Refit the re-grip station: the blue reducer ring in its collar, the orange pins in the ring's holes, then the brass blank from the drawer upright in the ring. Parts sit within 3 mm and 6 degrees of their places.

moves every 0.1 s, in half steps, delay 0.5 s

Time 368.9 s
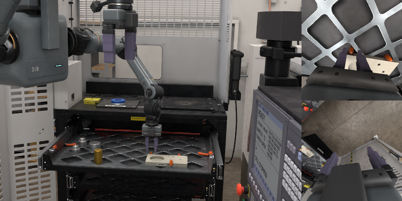C511 R483524512500600499454499411094e412463538 L506661723500600500599500489032e470533756

hold
hold
hold
hold
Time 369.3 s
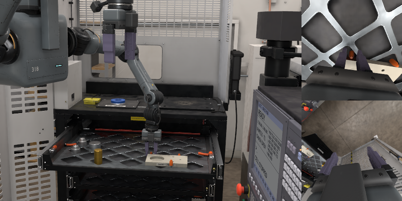C511 R483524512500600499454499411094e412463538 L506667723499600499599500489032e473537753

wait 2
L500474500
L501446503
L497426517
L488418532
L479422557
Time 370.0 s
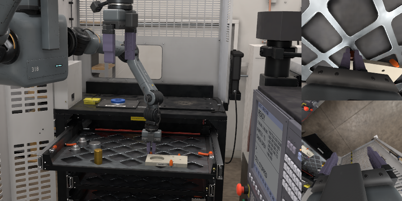C511 R483524512500600499454499411094e412463538 L506667723500600499599500489014e473537753

Re499500502 L470432573e420456546
L466436579e412460539
L467438578
L467442580500500500500
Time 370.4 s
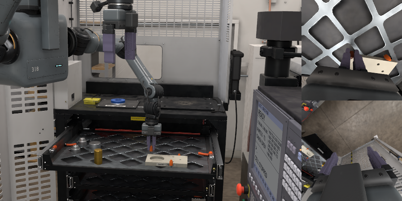C511 R483524512500600499454499411094e412463538 L506657724500600500599500489014e468531758

L467444580
L466446582
L467448585
L465450584
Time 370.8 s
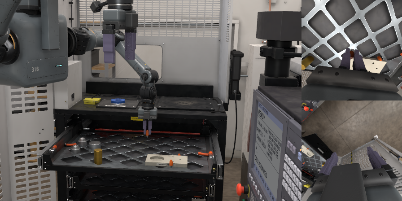C511 R483525512500600499454499411094e412463538 L500640739500600499599500489014e451521767

L463450585e442474501
L462456586e447478499
L462460589
L463466592
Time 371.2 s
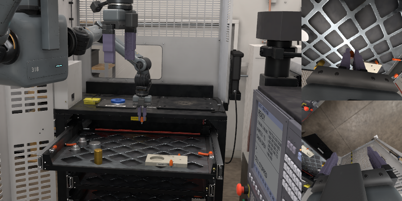C511 R483524512500600499454499411094e412463538 L492627757500600499599500489014e434513772

L465472593
L462480594
L460486593
L459488594e500500500
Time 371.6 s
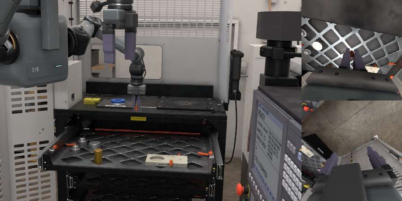C511 R483524512500600499454499411094e412463538 L484617776500600499599500489014e421507772

L461490600
L462492598
L463492596
L463490596
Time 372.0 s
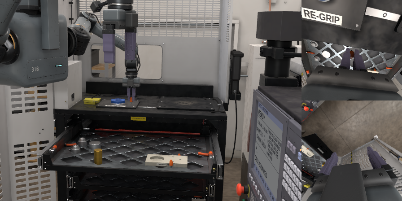C511 R483524512500600499454499411094e412463538 L476610797500600499599500489014e417502771

L464490595
L466498587
L471510574
L483522546
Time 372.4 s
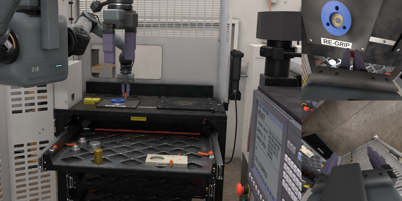C511 R483524512500600499454499411094e412463538 L467608818500600499599500489014e419502771

L493530519
L497524505
hold
L499500502
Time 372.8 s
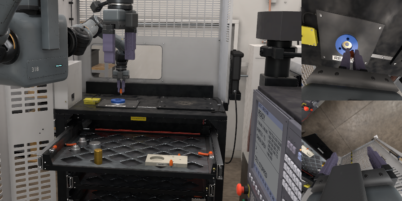C511 R483524512500600499454499411094e412463538 L458606839500600499599500489014e430508772

hold
hold
hold
L499504497
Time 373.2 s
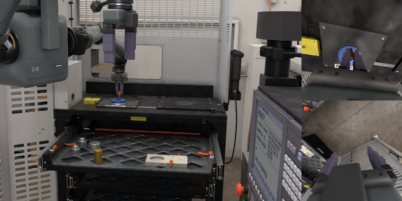C511 R483524512500600499454499411094e412463538 L456611845500600499599500489014e435516772

L496508495
L496510495
L498510499
L500510500
L500510500
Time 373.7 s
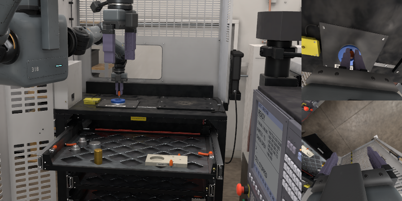C511 R483524512500600499454499411094e412463538 L456612845500600499599500489014e435516772

L500510500
L501510498
L500510500
L500510500
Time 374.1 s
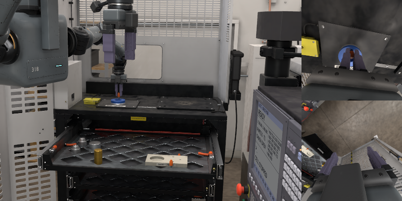C511 R483524512500600499454499411094e412463538 L455614844500600499599500489014e434517772

L500508500
hold
hold
L498502499500500500515
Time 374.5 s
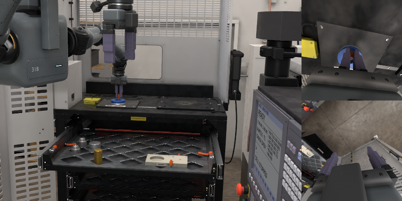C511 R483524512500600499454499411094e412463538 L455616844500600500599500489014e434518772

L498502499500500500510
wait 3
L500500500
hold
hold
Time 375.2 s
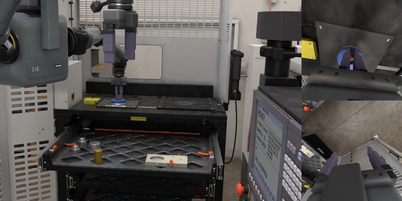C511 R483525512500600499454499411094e412463538 L455617844500600499599500489014e434519772

L500496500500500500508
L500474500
L502452497
L520452470
L541464438
L553480420e460458498
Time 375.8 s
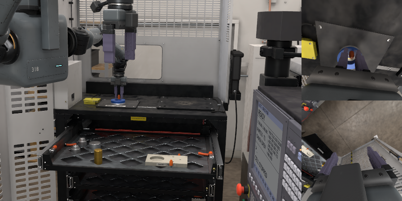C511 R483524512500600499454499411094e412463538 L455617844500600499599500489024e434519772

L557496413
L560506408
L560508408
L559506410
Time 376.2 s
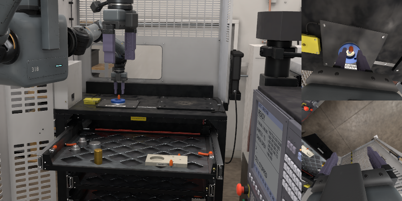C511 R483525512500600499454499411094e412463538 L457609842500600500599500489032e431511772

L558506411
L559508414
L561508415e520516502
L559510414e520518502
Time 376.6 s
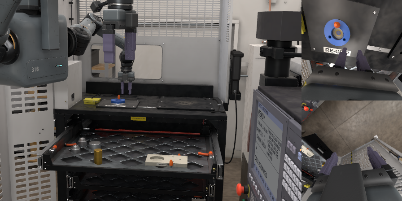C511 R483524512500600499454499411094e412463538 L469607823500600500599500489032e424504771

L557512413e530518501
L557518413e538518499
L560522412e548526498
L560528412
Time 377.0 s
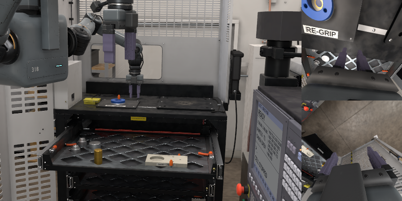C511 R483524512500600499454499411094e412463538 L483608803500600500599500489032e424504771

L561532415
L557540417
L553544420
L553546420
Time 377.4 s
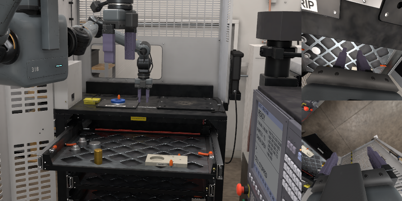C511 R483524512500600499454499411094e412463539 L496611784500600499599500489032e431508772

L555548421
L555550421
L554550418
L552546419
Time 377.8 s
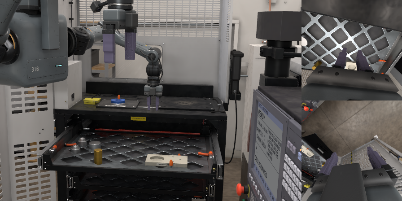C511 R483525512500600499454499411094e412463538 L509619765500600499599500489032e444514770

L551544421
L554546423
L554546423
L545546438
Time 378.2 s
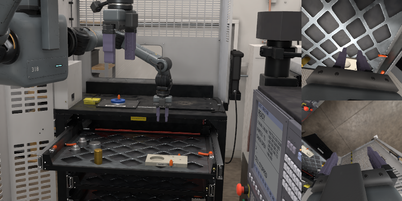C511 R483524512500600499454499411094e412463538 L521629747500600499599500489032e460523764

L532546456
L517544478e527520465
L508538491
L504520500
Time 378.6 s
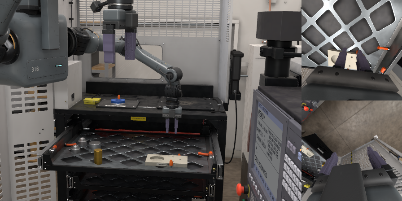C511 R483524512500600499454499411094e412463538 L533640730500600499599500489032e474532753

hold
hold
hold
hold
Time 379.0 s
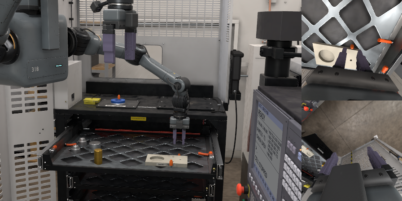C511 R483524512500600499454499411094e412463538 L541650719500600499599500489032e483540742

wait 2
L498522499
L499542497
L498546496
L501540498
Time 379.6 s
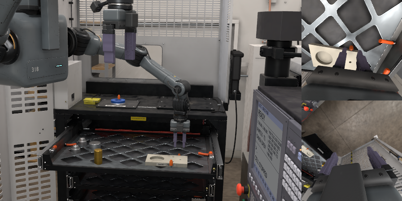C511 R483524512500600499454499411094e412463538 L541653719500600499599500489032e484541741

L501538498
L501534498500500500467
L500522500
L500510500
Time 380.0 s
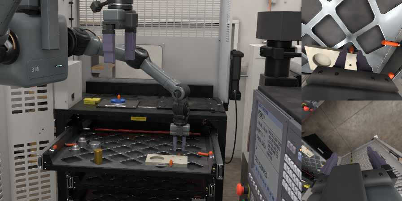C511 R483524512500600499454499411094e412463538 L541659719500600499599500489032e485543739

hold
hold
hold
hold
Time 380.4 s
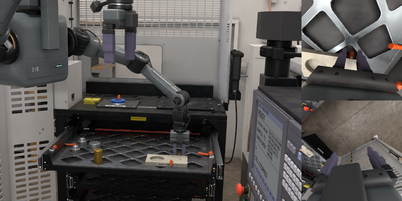C511 R483524512500600499454499411094e412463538 L541667719500600499599500489032e486548735

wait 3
L501474503
L499446506
L489424519
L475418532
L458428552
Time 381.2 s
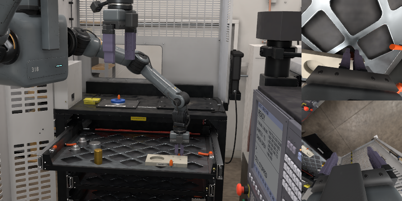C511 R483524512500600499454499411094e412463538 L541667719500600499599500489014e486549734

L443442566
L438450575
L443452575
L443450571
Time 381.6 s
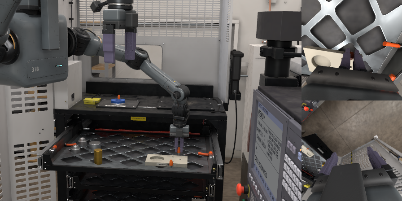C511 R483524512500600499454499411094e412463538 L540657720500600499599499489014e484543741

L439450569
L440450572
L441452574e427458534
L440450576e427462527
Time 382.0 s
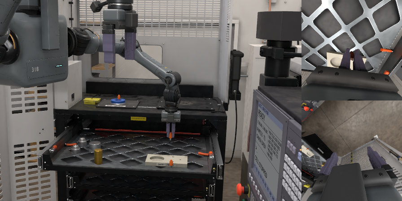C511 R483524512500600499454499411094e412463538 L529643734500600500599499489014e471531756

L440450576e428462521
L441450579e428462516
L441454579e431462511
L439460578e436464507
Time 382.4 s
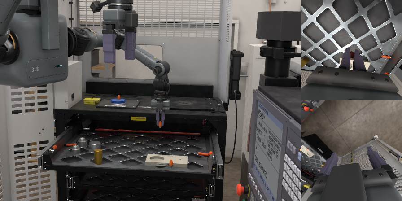C511 R483524512500600499454499411094e412463538 L516631750500600499599500489014e456520765

L436466579e441468503
L437470581e444472500
L436474583
L434478582
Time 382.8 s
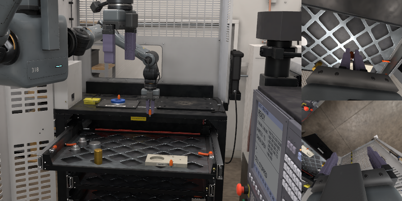C511 R483525512500600499454499411094e412463539 L502620767500600499599500489014e439512771

L434484582
L435488580
L435490580
L434492582e482498499
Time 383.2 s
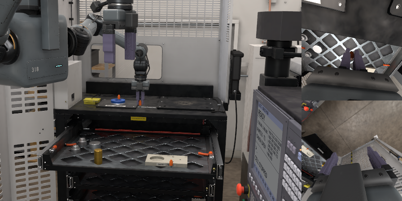C511 R483525512500600499454499411094e412463538 L488612785500600499599500489014e425504771

L433492584
L436492583
L436492583
L443498575
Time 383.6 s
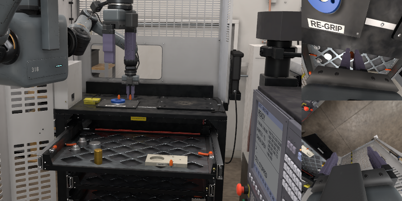C511 R483524512500600499454499411094e412463538 L473608803500600499599500489014e418499770

L452508563
L471522539
L487532515
L495524504
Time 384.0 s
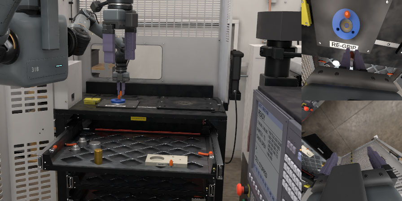C511 R483524512500600499454499411094e412463538 L459606821500600499599500489014e416499770

hold
hold
hold
hold
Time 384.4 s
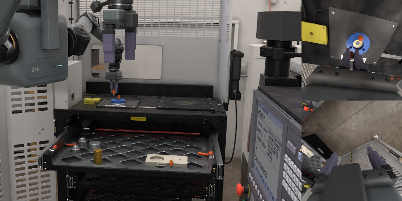C511 R483525512500600499454499411094e412463538 L448608834500600499599500489014e419504771

L501502498
L501506498
L501510498
L501510498
L500508500
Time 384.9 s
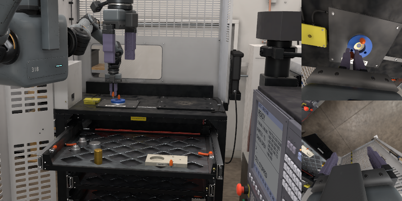C511 R483524512500600499454499411094e412463538 L448611835500600499599500489014e419506772

L500510500
L500510500
L500508500
L500508500
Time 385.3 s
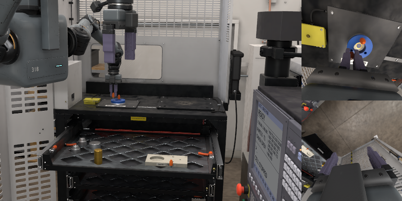C511 R483524512500600499454499411094e412463538 L448613835500600499599500489014e420506772

L500508500
L500508500
L500508500
L500508500
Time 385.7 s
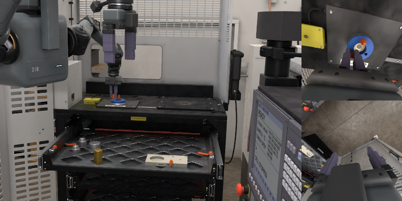C511 R483524512500600499454499411094e412463538 L448615835500600499599500489014e420508772

hold
hold
hold
L498500499500500500515
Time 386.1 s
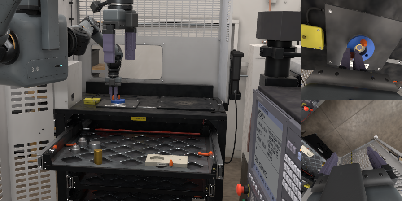C511 R483524512500600499454499411094e412463538 L448617835500600499599500489014e420509772

L500500500500500500510
hold
L500500500
hold
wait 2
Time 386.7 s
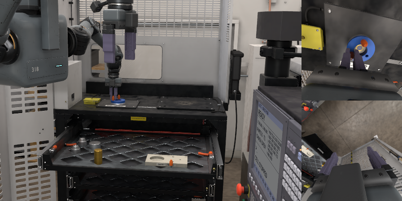C511 R483524512500600499454499411094e412463538 L448617835500600499599500489014e420509772

hold
hold
L500474500500500500508
L501448494
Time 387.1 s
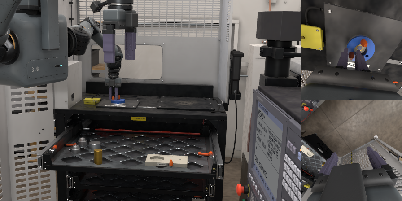C511 R483524512500600499454499411094e412463538 L448617835500600499599500489024e420509772

L517450466
L534466434e465460489
L546484413e464472491
L550496406
L553506401
L552508403
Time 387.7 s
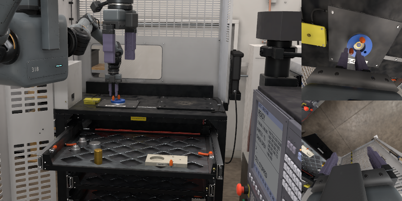C511 R483525512500600499454499411094e412463538 L448610833500600500599500489024e419505772

L552510403
L552510403
L550514402e513516505
L552516403e521522508
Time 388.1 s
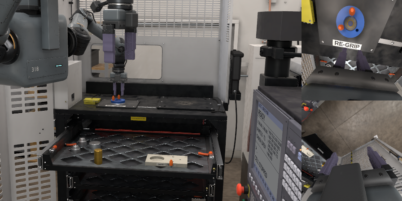C511 R483524512500600499454499411094e412463538 L459607814500600500599500489032e412498770

L553518404e530522508
L552522406e542524508
L552526406e552528507
L552530406e560530505
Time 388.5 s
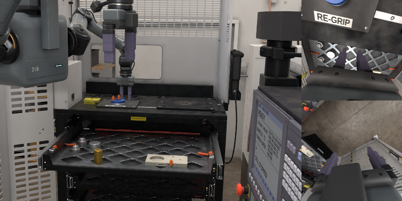C511 R483524512500600499454499411094e412463538 L470609792500600500599500489032e412498769

L550532406e566532501
L549534408e571536497
L549534408
L549534408
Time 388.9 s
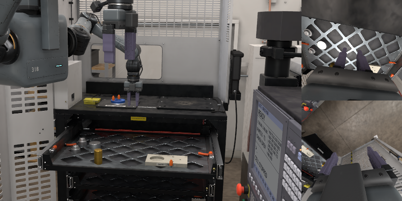C511 R483524512500600499454499411094e412463538 L482614771500600500599500489032e418503771

L551532407
L553530408
L550530409
L546534409
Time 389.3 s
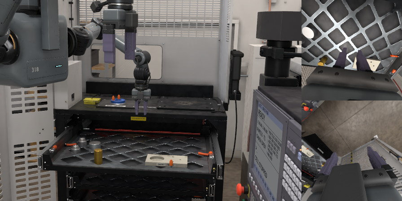C511 R483525512500600499454499411094e412463539 L493621750500600499599500489032e433510772

L547534407
L548532405
L549530408e576540440
L549532408e573536434
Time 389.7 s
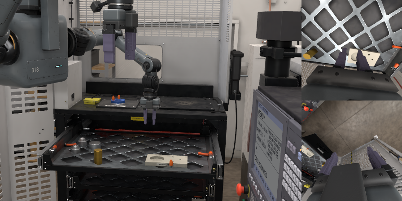C511 R483524512500600499454499411094e412463539 L505628730500600499599500489032e451519767

L550532409
L547534414
L540536426
L529540443
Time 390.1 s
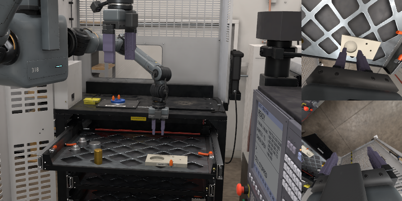C511 R483524512500600499454499411094e412463539 L515636709500600499599500489032e469529757

L517542466
L508540486
L502524497
hold
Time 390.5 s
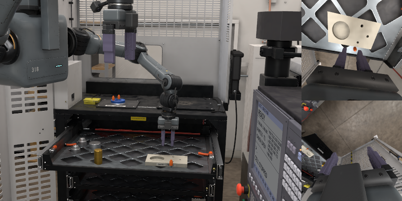C511 R483524512500600499454499411094e412463539 L526643689500600499599500489032e484538742

hold
hold
hold
L499514502
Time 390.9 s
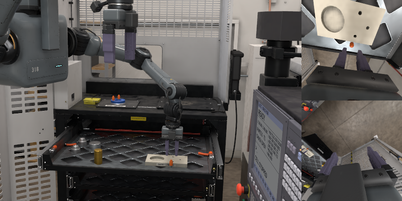C511 R483524512500600499454499411094e412463539 L529652683500600499599500489032e490544732

L499528502
L497536501
L499534502
L499532502
L501528503500500500468
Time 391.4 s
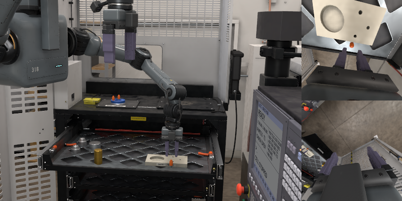C511 R483524512500600499454499411094e412463539 L530652683500600499599500489032e490544732

L499518502
L498508499
hold
hold
